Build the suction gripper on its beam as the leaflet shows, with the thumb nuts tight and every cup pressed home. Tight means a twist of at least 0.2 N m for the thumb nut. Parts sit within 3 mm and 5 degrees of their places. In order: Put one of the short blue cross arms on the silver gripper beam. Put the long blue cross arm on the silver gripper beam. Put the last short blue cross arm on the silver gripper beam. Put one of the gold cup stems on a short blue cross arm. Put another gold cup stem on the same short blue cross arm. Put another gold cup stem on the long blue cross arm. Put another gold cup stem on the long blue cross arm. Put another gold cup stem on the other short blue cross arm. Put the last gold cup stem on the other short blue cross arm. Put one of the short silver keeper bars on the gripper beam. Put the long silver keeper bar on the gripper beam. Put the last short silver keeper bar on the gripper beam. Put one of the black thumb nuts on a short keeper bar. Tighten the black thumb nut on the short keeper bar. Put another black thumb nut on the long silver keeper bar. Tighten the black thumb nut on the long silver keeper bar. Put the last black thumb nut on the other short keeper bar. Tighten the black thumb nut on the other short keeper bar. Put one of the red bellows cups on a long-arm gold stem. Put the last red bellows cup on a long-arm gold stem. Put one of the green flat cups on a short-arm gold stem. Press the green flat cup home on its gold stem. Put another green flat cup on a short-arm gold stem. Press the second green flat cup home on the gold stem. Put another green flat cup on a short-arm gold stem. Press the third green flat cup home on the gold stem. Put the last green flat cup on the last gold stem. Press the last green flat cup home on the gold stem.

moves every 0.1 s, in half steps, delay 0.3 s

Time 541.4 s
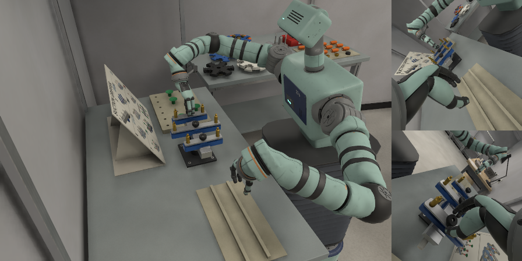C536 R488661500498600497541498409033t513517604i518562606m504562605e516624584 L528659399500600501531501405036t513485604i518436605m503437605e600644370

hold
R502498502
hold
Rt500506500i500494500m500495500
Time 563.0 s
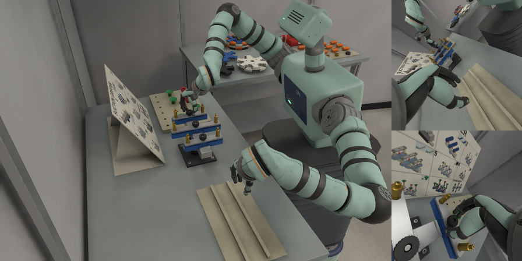C536 R491661504500600503420498560033t512516604i518563606m504562605e529584553 L528659399500600502531501405036t513485604i518436605m503437605e600644370

R502498504498412500500
R502498504500412500500
R502498502500410500500
R500498502498410498500
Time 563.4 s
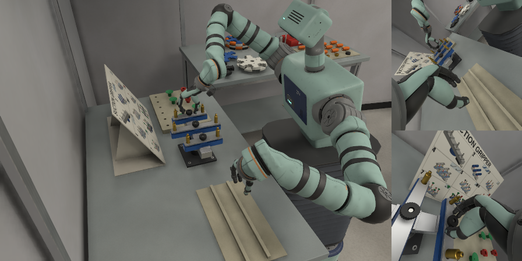C536 R490661504498600502400498501033t512516604i518563606m504562605e525592574 L528658399500600502531501405036t513485604i518436605m503437605e600644370

R500498504498410498500
R500496504498410500500
R500496502498414500500
R500498502498424498500
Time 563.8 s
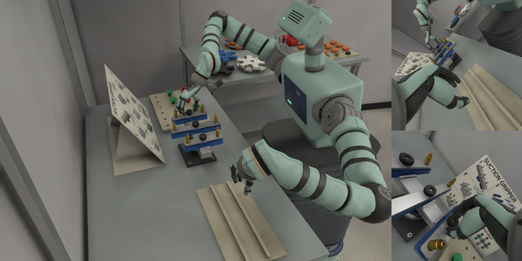C536 R488661503497600501417499445033t512516604i518563606m504562605e524601586 L528658399500600502531501405036t513485604i518436605m503437605e600644370

R502498502498436498500
R502498500498452498500
R502498500498466498500
R504498502500482500500
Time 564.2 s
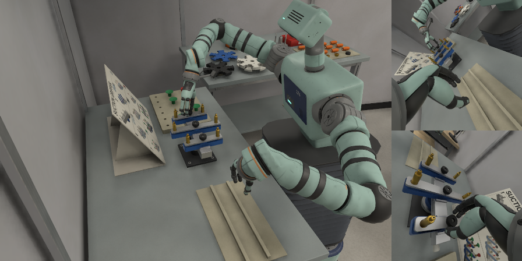C536 R487661502497600500466499406033t512516604i518563606m504562605e523611593 L528658399500600501532501405036t513485604i518436605m503437605e600644370

R504498502500494500500
R502496502
hold
Rt501502500i500496499m500498500
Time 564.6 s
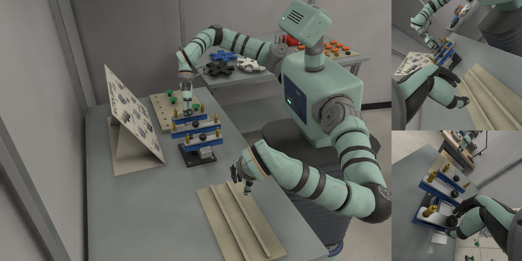C536 R487661501498600498493498400033t512516604i518563606m504562605e521617592 L528659399500600501531501405036t513485604i518436605m503437605e600644370

R502498502t501504500i500494499m500495500
Ri500495500
Rt500504500i500497500m500495500
Ri500497500m500495500
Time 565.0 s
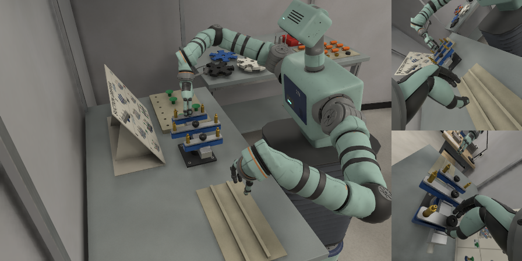C536 R487661501498600498493498400029t513518604i518559605m504560605e521617592 L528659399500600501531501405036t513485604i518436605m503437605e600644370

Rt500498500i500496500m500495500
Ri500496500m500495500
Rt500504500i500499500m500499500
Rt501514497i500494498m500497498
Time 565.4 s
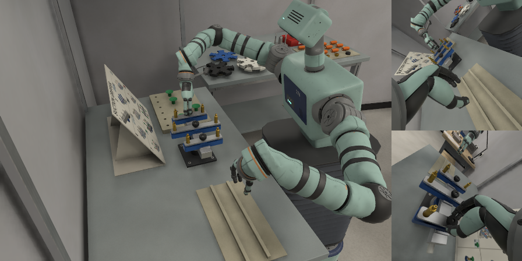C536 R488661501498600498493498400022t513520604i518556605m504555605e521617592 L528659399500600501531501405036t513485604i518436605m503437605e600644370

Rt502522494i499488496m500494497
hold
Rt501514496i500491497m500495498
R502496502500502500500
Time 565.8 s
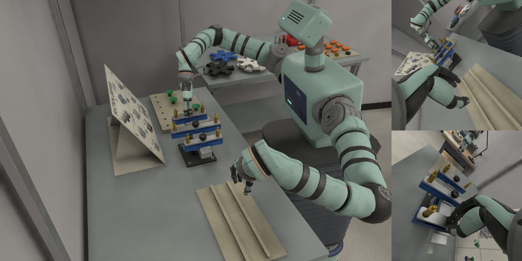C536 R488661501498600498493498400019t513522604i518554605m503553605e521617592 L528659399500600501531501405036t513485604i518436605m503437605e600644370

R502498502500508500500
R502498502500516500500i499491497
R502496502500526500500
R500498502500536500500
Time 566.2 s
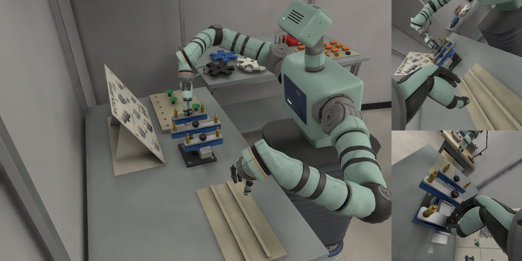C536 R488661501498600498492498400018t513522604i518554605m503553605e521617592 L528659399500600501531501405036t513485604i518436605m503437605e600644370

R500498504500546500500
R500496504500554502500
R502496502500556502500t501515496i499490497
R502496502500556500500t501517495i499488496m501494498
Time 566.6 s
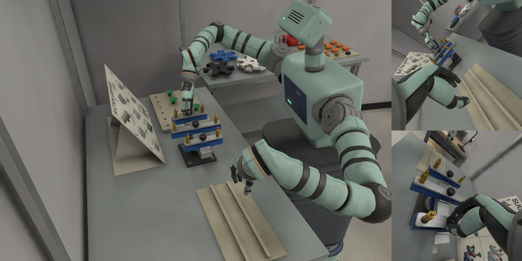C536 R487662502498600499464498407018t513522604i518554605m503553605e523612593 L528658399500600501531501405036t513485604i518436605m503437605e600644370

R502498502498556500500t502520493i499487495m501493497
R500496504498558500500t502514496i499491497m501495498e501468470
R500496504500558500500t502515496i499490497m500495498e501464462
R502496502500558500500t501514496i500491497
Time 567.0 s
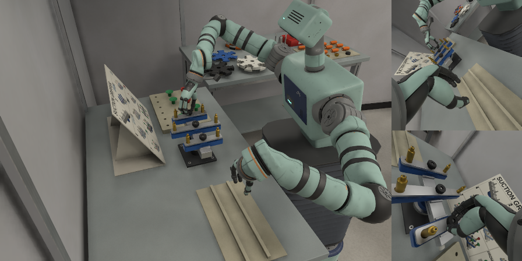C536 R488662503497600500429498430018t512523604i518554605m504553605e524605590 L528659399500600501531501405036t513485604i518436605m503437605e600644370

R502496502500556500500
R502498502500556500500
R502496502500558500500i499491497
R502496502500558500500t502514496
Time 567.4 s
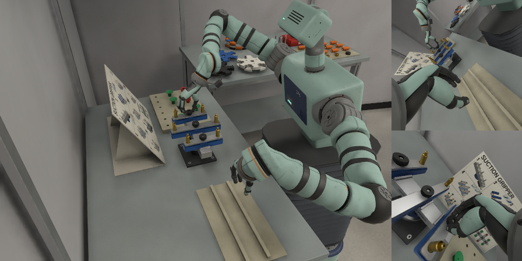C536 R488661504498600501406498467018t512522604i518554605m503553605e525597581 L528659399500600501531501405036t513485604i518436605m503437605e600644370

R502496502500556500500
R502496502500556500500t503514496
R504496502500558502500t503515496i499490497
R504496502500558502500
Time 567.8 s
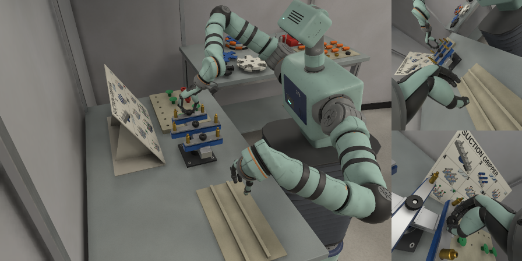C536 R489662504498600502400498505018t512522604i518554605m503553605e525592572 L528659399500600501531501405036t513485604i518436605m503437605e600644370

R504496502500556500500t503518495i499489496m501494498
R504496502500554500500t504520493i499487495m501493497
R502496502500548500500t504521493i499486495
R502496502500540500500t505520493m500492497
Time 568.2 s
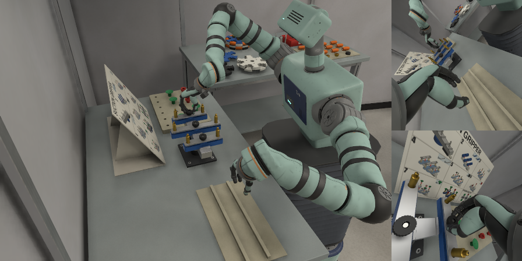C536 R491661504499600502414498551018t511523604i518554605m503553605e529585555 L528659399500600501531501405036t513485604i518436605m503437605e600644370

R504496502500530500500t505518494i498488496m500493497
R504496502500522500500t506516495i498490496
R504496502500512500500t506518494i498488496
Rt506520493i498486495m500492497
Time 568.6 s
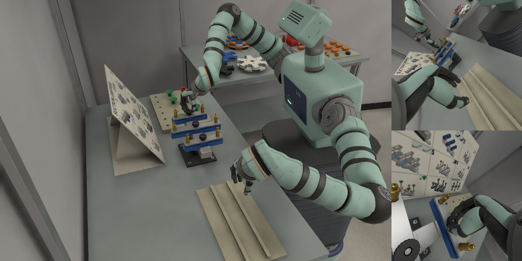C536 R491661504500600502434498575018t511523604i519554605m504554605e531584546 L528659399500600501531501405036t513485604i518436605m503437605e600644370

Rt506520493
hold
Rt505515495i499489496m500494497
Rt502505499i500496499m500498499
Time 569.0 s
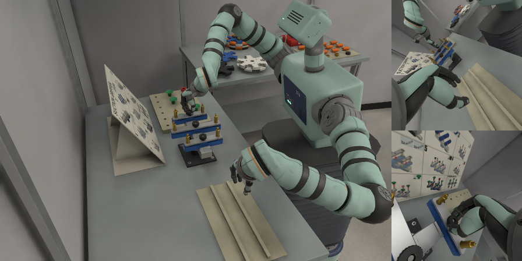C536 R491661504500600503438498578018t511524604i518554605m503554605e532584544 L528659399500600501531501405036t513485604i518436605m503437605e600644370

Rt500499500i500501500m500501500
Rt500499500i500501500m500501500
Rt500498500i500501500m500502500
R502498504t500498500i500502500m500502500
Rt500495500i500505500m501506500
Rt501496500i500506500
Ri500503500m500504500
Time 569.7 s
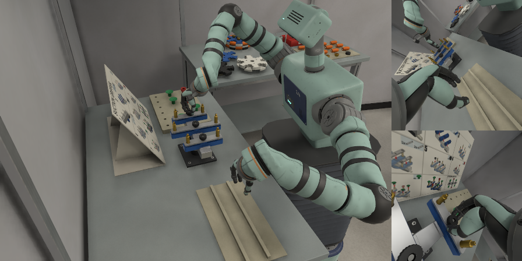C536 R492661504500600503438498578022t511522604i518557605m503556605e532583544 L528659399500600501531501405036t513485604i518436605m503437605e600644370

Rt501498501
hold
hold
Rt501500500
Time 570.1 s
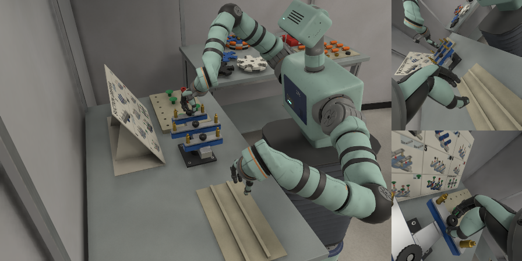C536 R492661504500600503438498578033t512517605i518562605m503562605e532584545 L528659399500600501531501405036t513485604i518436605m503437605e600644370

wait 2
R502496502500492500500
R502496502500484500500
R502498502500476500500
R502498502500470500500
R500498502500468500500
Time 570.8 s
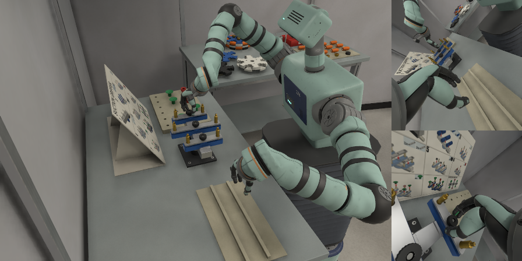C536 R492661504500600503433498575033t513517605i518562605m503562605e531584546 L528659399500600502531501405036t513485604i518436605m503437605e600644370

R500498502500466500500
R500498502498466500500
R502498502498468500500
R502498504500474500500
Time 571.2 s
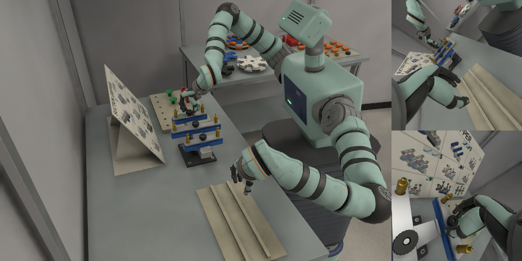C536 R491661504499600503417497556033t513517605i518562605m503562605e530584553 L528659399500600502531501405036t513485604i518436605m503437605e600644370

R502496504500482500500
R502498502500490500500
R502498502
hold
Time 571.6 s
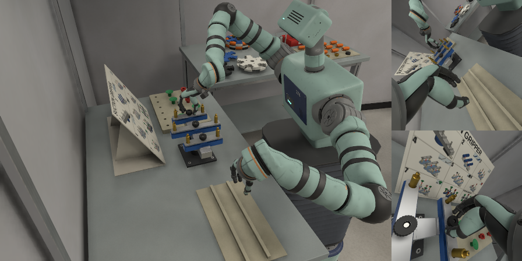C536 R490662504498600502408498540033t513517605i518562605m503562605e528586558 L528659399500600501531501405036t513485604i518436605m503437605e600644370

hold
Rt500505500i500495500m500495500
hold
Rt500505500i500495500m500495500
Rt500505500i500495500m500495500
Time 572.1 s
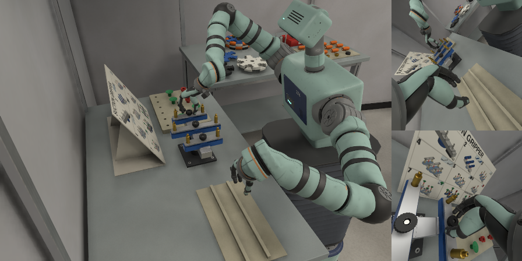C536 R490662504498600503407498537033t513517605i518562605m503562605e528586559 L528659399500600501531501405036t513485604i518436605m503437605e600644370

Rt500499500i500495500m500495500
Rt500499500i500495500m500495500
Rt500507498i499496499m500498499
Rt502522493i499489496m501495497
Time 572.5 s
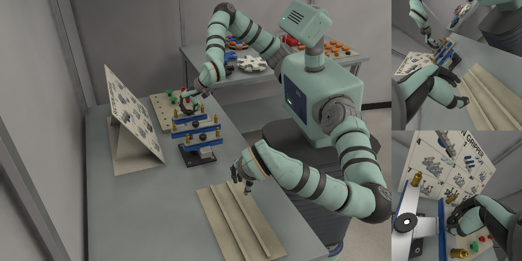C536 R490662504498600503407498537021t513521605i518555606m503555605e528586559 L528659399500600501531501405036t513485604i518436605m503437605e600644370

Rt504533486i499481492m501491496
Rt504535483i499479490m501489495
Rt504534484i498478490m500488495
R500496502500508500500i496479491
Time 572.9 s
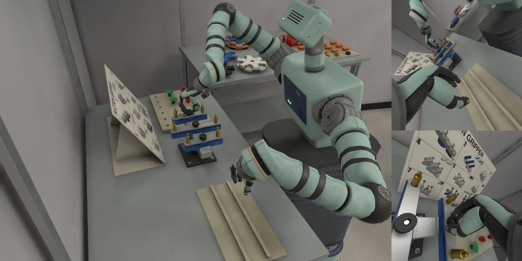C536 R490662504499600503407498537018t513523604i518553605m503554605e528586559 L528659399500600501531501405036t513485604i518436605m503437605e600644370

R500496502500522500500
R502496504500530500500t506534484
R502496504500534500500
R502498506498534500500
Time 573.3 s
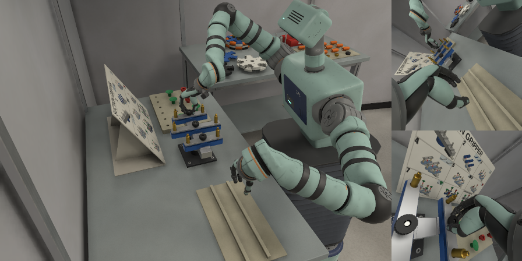C536 R490662504499600503410498544016t511524604i519552605m503554605e529585557 L528659399500600501532501405036t513485604i518436605m503437605e600644370

R504498506498534500500
R504498506500534500500
R504498504500534500500t510534484
R506498504500528500500
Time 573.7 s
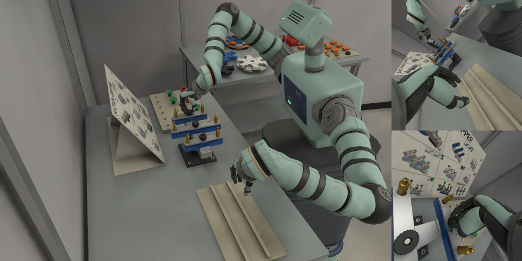C536 R491662504499600502422498563016t509524604i519552605m503554605e530584551 L528659399500600502532501405036t513485604i518436605m503437605e600644370

hold
hold
Rt512534483m501486494
hold
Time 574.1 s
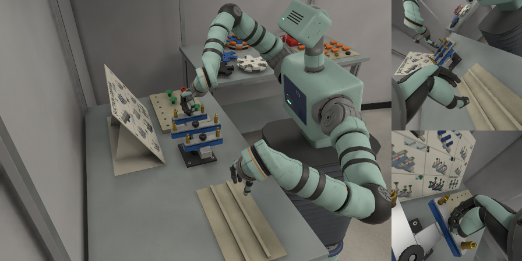C536 R491662503500600502437498578016t509524604i519552605m503555605e532583544 L528659399500600501531501405036t513485604i518436605m503437605e600644370

Rt506519494i498489496m501493497
Rt499500500i500499500m501500500
R506498506t495498500i500501500m500501500
Rt496498500i500501500m500501500
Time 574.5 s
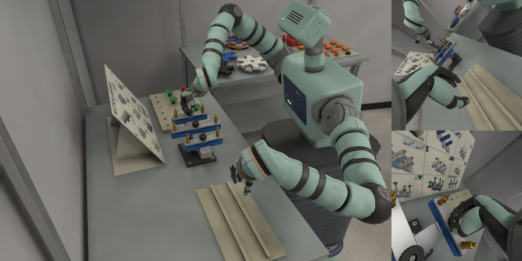C536 R491662503500600502437498578016t511524604i519552605m502555605e532583544 L528659399500600501531501405036t513485604i518436605m503437605e600644370

Rt497498500i500502500m499502500
Ri500502500m500502500
Rt501494500i499507500m500506500
Rt502495500i499508499m501504500
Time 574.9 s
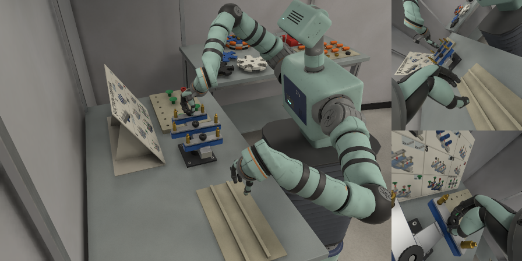C536 R491662504500600502438498578021t510521604i520555606m503557605e532583544 L528659399500600501531501405036t513485604i518436605m503437605e600644370

Rt503496500i498506500
Ri499502500
Rt502500500
hold
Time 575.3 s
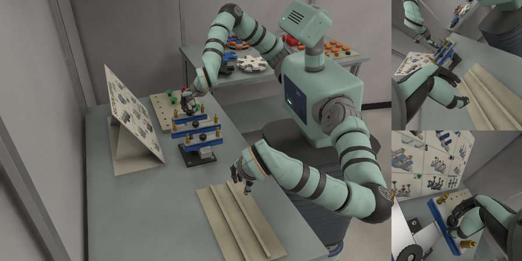C536 R492662504500600502438498578032t510517604i519562605m503562606e532583544 L528659399500600501531501405036t513485604i518436605m503437605e600644370

Ri500499500
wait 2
R502496502500494500500
R502496502500484500500
R502496504500476500500
R502496504500470500500
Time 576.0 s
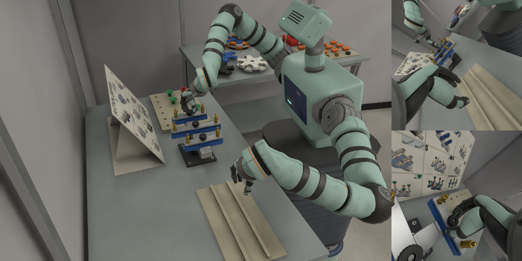C536 R492662504500600502437498578033t512516604i518562605m503562606e532583544 L528659399500600501531501405036t513485604i518436605m503437605e600644370

R502498504500466500500
R502498504500466500500
R500496502500468500500e485516536
R500496502500468500500e485516536
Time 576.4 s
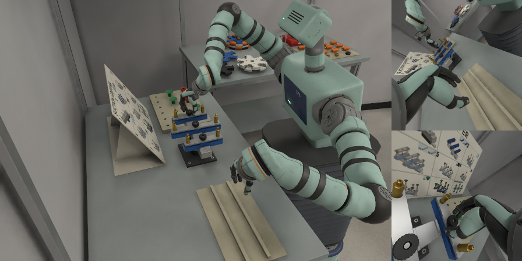C536 R491661504499600503423498564033t512516604i518562605m503562606e531583549 L528659399500600502531501405036t513485604i518436605m503437605e600644370

R502498504500474500500
R504498504498482500500
R504498502498490500500
hold
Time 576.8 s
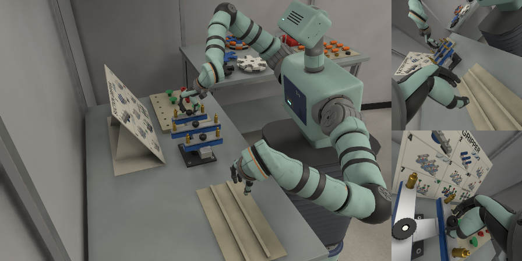C536 R490661504499600503410498543033t512516604i518562605m503562606e529586557 L528658399500600502531501405036t513485604i518436605m503437605e600644370

hold
hold
Rt500505500i500495500m500494500
hold
Rt500505500i500495500m500494500
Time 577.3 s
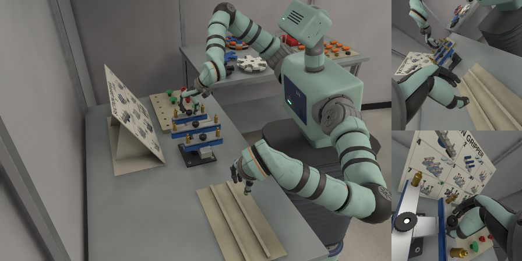C536 R490661504499600502407498537033t512516604i518562605m503562606e528586560 L528659399500600501531501405036t513485604i518436605m503437605e600644370

Rt500504500i500495500m500494500
Rt500504500i500495500m500494500
Rt500501500i500499500m500499500
Rt501514496i499491497m500495497
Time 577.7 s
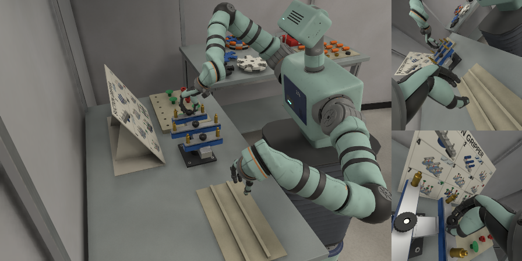C536 R490661504499600502407498537022t513521605i518556606m503555606e528586560 L528659399500600501531501405036t513485604i518436605m503437605e600644370

R502498502t503527490i499483493m500491495
Rt504534484i499478490m501488494
hold
Rt502531486i497481492
Rt503533484i494482492m500486494
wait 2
